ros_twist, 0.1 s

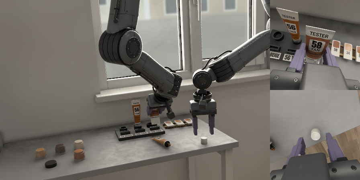R 112 -59 813, 0 0 -100, -62 -79 -1, 52. L 336 0 868, 72 -26 -64, -36 -93 -3, 43. Base. Camera -583 739 1211, 80 -56 -20, -59 -81 -8

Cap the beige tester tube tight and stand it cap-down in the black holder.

right_twist: {linear: {x: 0.004, y: 0.000, z: -0.084}, angular: {x: 0.00, y: 0.00, z: 0.00}}
right_gripper: {position: 0.062}
left_twist: {linear: {x: 0.122, y: -0.053, z: -0.004}, angular: {x: -0.38, y: -0.80, z: 0.00}}
left_gripper: {position: 0.033}
cmd_vel: {linear: {x: 0.000, y: 0.000}, angular: {z: 0.00}}
